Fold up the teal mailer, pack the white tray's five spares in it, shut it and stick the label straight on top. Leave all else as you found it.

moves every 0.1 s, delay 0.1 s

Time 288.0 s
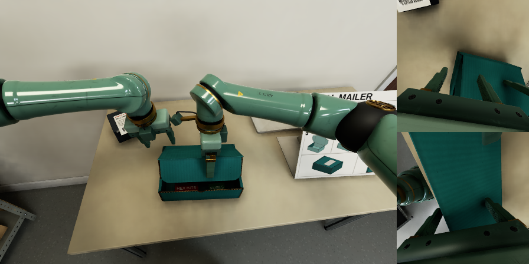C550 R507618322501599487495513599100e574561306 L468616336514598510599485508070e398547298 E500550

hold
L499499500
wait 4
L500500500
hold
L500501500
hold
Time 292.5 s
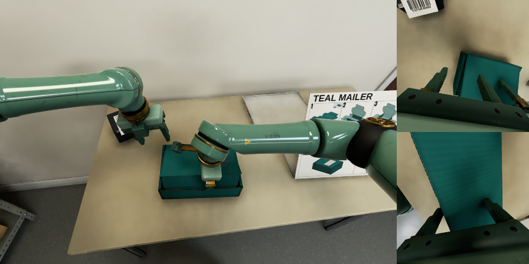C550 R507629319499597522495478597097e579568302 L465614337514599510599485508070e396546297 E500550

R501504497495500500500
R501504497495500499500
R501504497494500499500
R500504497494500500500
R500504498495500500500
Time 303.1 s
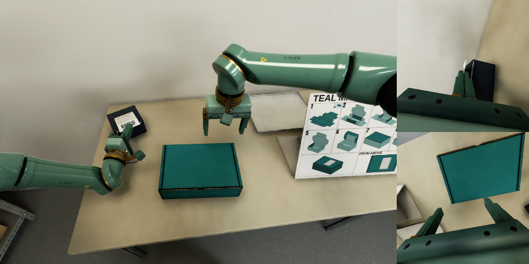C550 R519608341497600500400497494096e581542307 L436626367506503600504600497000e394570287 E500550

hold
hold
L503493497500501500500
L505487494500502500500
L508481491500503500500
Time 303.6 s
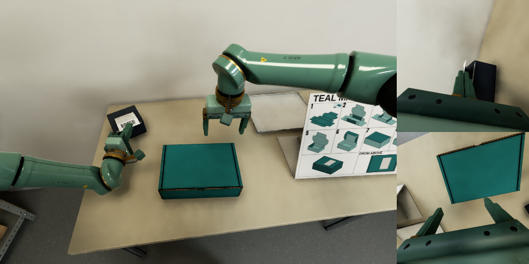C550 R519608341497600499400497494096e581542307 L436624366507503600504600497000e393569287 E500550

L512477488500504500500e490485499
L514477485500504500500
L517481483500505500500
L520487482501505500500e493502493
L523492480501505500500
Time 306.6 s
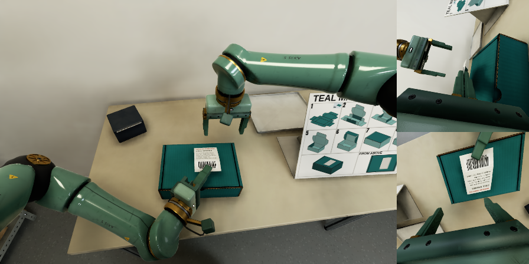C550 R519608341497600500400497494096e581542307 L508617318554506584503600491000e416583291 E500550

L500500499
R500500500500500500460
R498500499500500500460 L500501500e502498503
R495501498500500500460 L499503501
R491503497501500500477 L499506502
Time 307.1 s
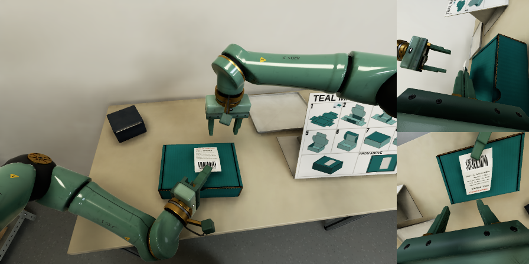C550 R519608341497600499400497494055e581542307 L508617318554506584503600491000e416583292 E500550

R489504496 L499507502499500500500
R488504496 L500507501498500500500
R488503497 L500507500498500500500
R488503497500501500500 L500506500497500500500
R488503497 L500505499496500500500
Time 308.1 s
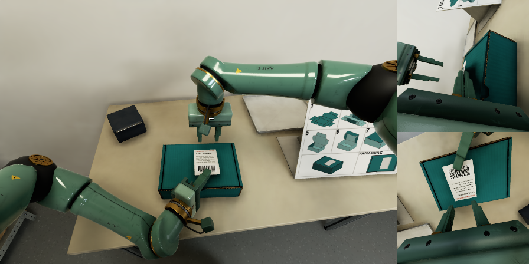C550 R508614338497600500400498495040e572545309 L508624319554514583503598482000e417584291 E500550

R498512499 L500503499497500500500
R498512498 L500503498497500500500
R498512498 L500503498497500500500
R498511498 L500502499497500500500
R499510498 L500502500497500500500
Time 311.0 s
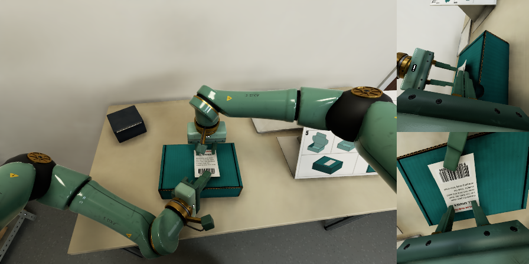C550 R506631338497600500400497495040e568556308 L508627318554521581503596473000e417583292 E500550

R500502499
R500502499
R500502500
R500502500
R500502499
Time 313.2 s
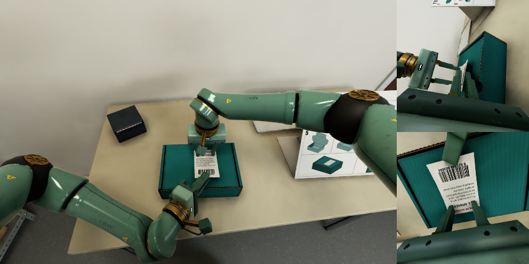C550 R506633338497600500400497495040e568557308 L506626316554521581503596473009e415583291 E500550

L497499496
L497499496
L497498495
L497498495
L497498496
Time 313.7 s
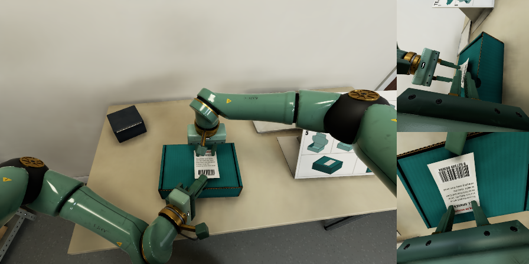C550 R506633338497600500400497495040e568557308 L504625313554521581503596472009e413584290 E500550

L497499496
L497499496
L498499497
hold
hold
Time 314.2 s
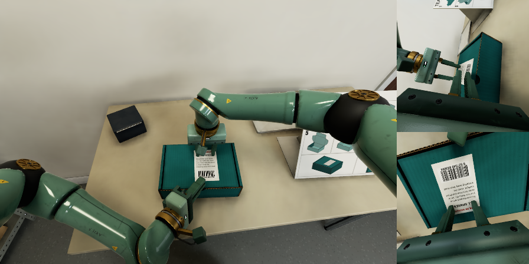C550 R506633338497600500400497495040e568557308 L503625312554521581503596473009e412584289 E500550

hold
R500499499 L497498498
R500496498 L493496495
R499493496 L488494493499499500500e491497498
R500491493 L486493491499498500500
R501494491 L485493491
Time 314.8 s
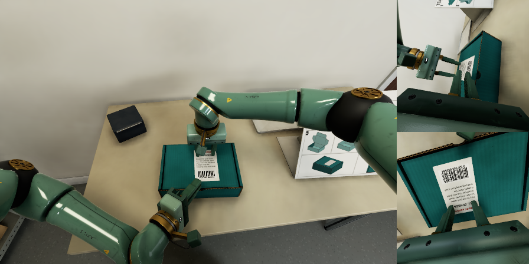C550 R506630336497600500400497495040e569556308 L498623309553522582504596471009e408583288 E500550

R501497489 L485493491499499500500
R501499487 L486494491499498500500
R501500487 L486494491
R501503489 L486494491500499499500e489497495
R500506492 L488494492499499499500
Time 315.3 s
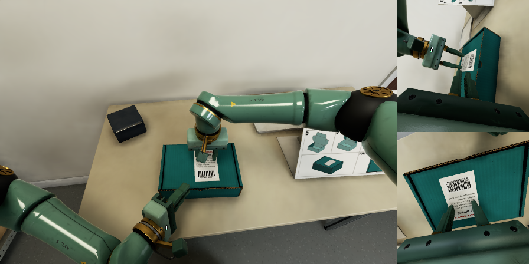C550 R506630330497600500400497495040e572555307 L491619304551523583504595470009e401582284 E500550

R500506495 L491496495499499500500
R500505497 L493497497500499500500
R500503498 L496498498
hold
hold
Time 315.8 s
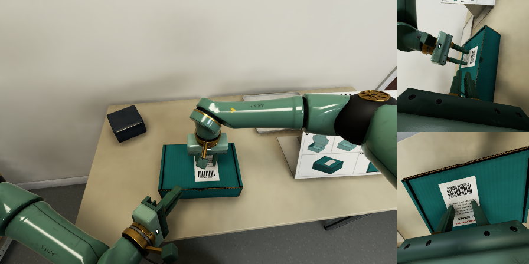C550 R507632328497600500400497495040e572557307 L487618302550524583505595470009e397581283 E500550

hold
R500501500
R500502500
R500502499
R500502499
R500503499
hold
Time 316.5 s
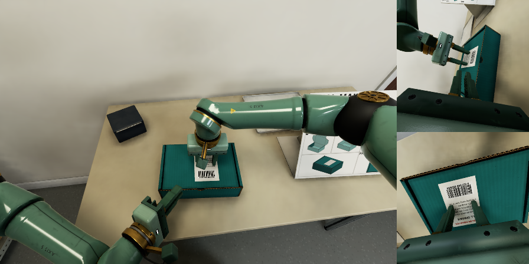C550 R506633329497600500400497495040e572558307 L487618302550524583505595470009e397581283 E500550

R500502499
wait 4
R500500498 L496498500500499500540
R500497497 L491496499499499500540e490497493
R501494496 L485495498499499500534e483495488
R501491494 L482493498499498500500
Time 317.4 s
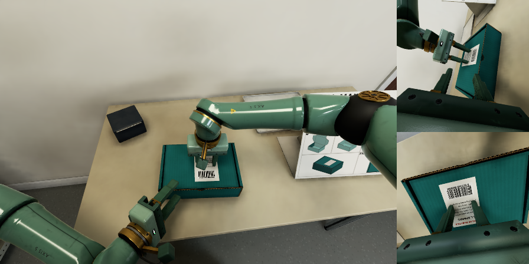C550 R506632328497600500400497495040e572557307 L484617302549525583506595469049e395580281 E500550

R501494491 L481493498499498500500e480492485
R501498490 L480494498499498500500e478492481
R501500489 L480494498499498500500e478492479
R501500489 L480493499499498500500
R501500489 L480492499499498499500e480487482
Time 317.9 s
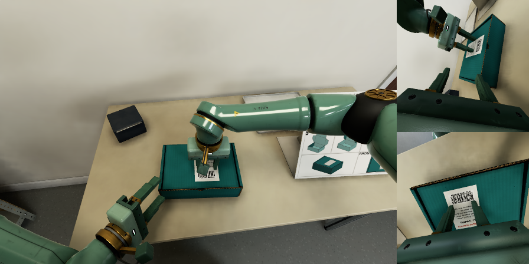C550 R507630323497600500400497495040e574556307 L474613301546527585507594467060e384576272 E500550

R500500489 L481492499499498499500
R500502491 L482493499499498500500e482488480
R500505493 L483494500
R500506496 L487496499500499500500
R500504498 L491498500
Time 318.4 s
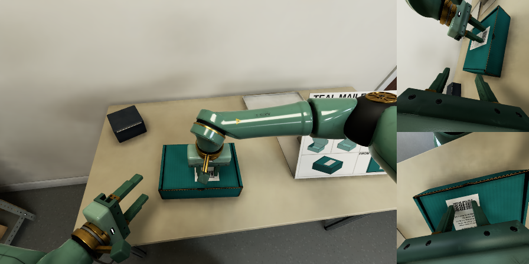C550 R507632319497600500400497495040e575557306 L463610301543528586508594465060e374569262 E500550

R500502499 L496499501500499500500
hold
L500500499
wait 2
R500500500
R500502500
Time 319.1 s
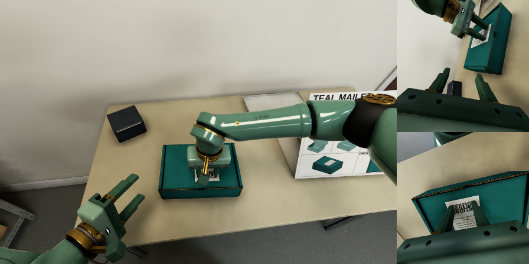C550 R507633318497600500400497495040e575558306 L462610301543528586508593465060e372567261 E500550

R500503499
R500502499
R500503499
hold
hold
R500502499
hold
hold
L500499500
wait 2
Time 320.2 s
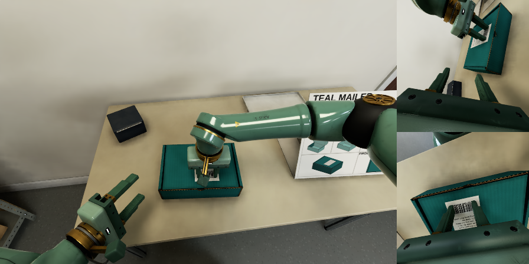C550 R507633318497600501400497495040e575559306 L462610301543528586508593465060e372567261 E500550

R500489499
R500478499
R500482500
hold
R500499500
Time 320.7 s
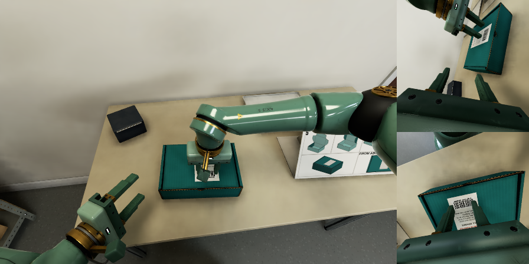C550 R507627318497600500400497495040e576555307 L462610301543528586508593465060e372567261 E500550

hold
R501498500500500500540
R503493500500500500540
R505486501500500500540
R510479503500500500511
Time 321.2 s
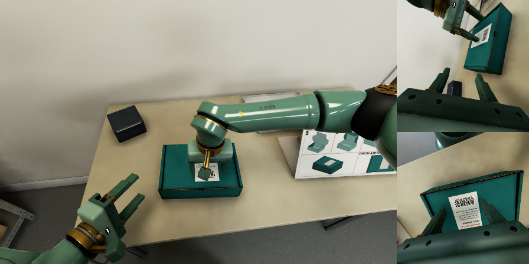C550 R508625318497600500400497495080e576554307 L462610301543528586508593465060e372567261 E500550

R514474504
R519474506
R523477507
R527479508
R528481508
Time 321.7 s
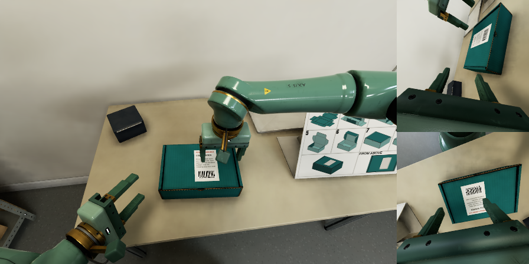C550 R519611322497600501400497495090e588544305 L462610301543528586509593465060e372567261 E500550

R528482507
R527482507
R525483508
R523486508
R517489506
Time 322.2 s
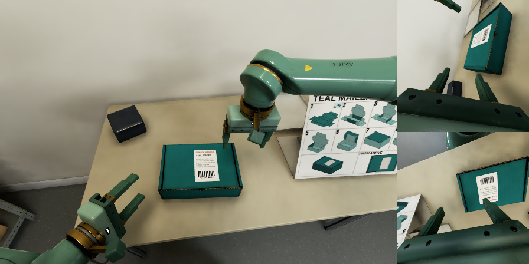C550 R532603326497600500400497495090e598538301 L462610301543528586508593465060e372567261 E500550

R512492503
R506495502
hold
hold
hold
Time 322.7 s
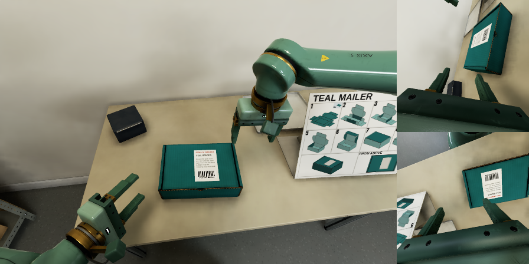C550 R537600328497600500400497495090e602536298 L462610301543528586508593465060e372567261 E500550

hold
hold
R500500499
hold
hold
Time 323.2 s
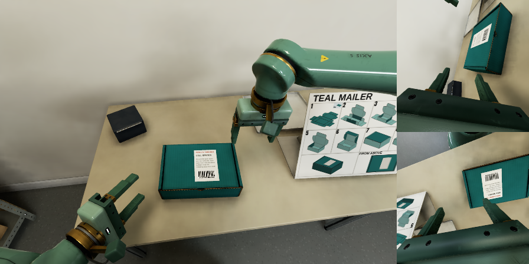C550 R537600327497600500400497495090e602536298 L462610301543528586508593465060e372567261 E500550

hold
hold
hold
hold
hold
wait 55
done
